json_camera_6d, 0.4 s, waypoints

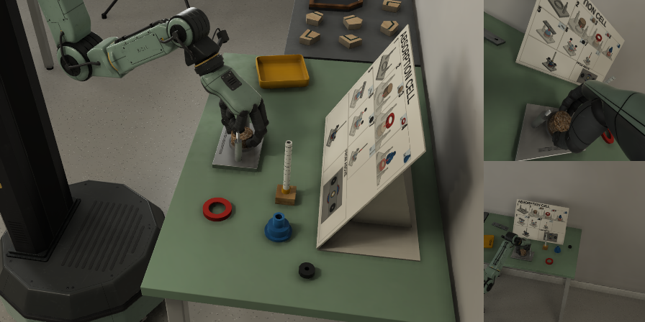R 1 -64 1306, 1 76 65, 79 39 -47, 42, tips 20 25 148, 30 86 150, 8 87 150, -14 52 66. Camera 851, -1 -76 -66
{"arm": {"position": [0.001, -0.064, 1.306], "rotation": [0.610, -0.516, 0.602, 0.792, 0.389, -0.470], "gripper": 0.042, "thumb": [0.020, 0.025, 0.148], "index": [0.030, 0.086, 0.150], "middle": [0.008, 0.087, 0.150], "ring": [-0.014, 0.052, 0.066]}}

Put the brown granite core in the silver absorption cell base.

{"arm": {"position": [0.003, -0.062, 1.308], "rotation": [0.612, -0.522, 0.595, 0.791, 0.394, -0.468], "gripper": 0.028, "thumb": [0.021, 0.037, 0.146], "index": [0.030, 0.080, 0.149], "middle": [0.008, 0.080, 0.148], "ring": [-0.014, 0.052, 0.067]}}
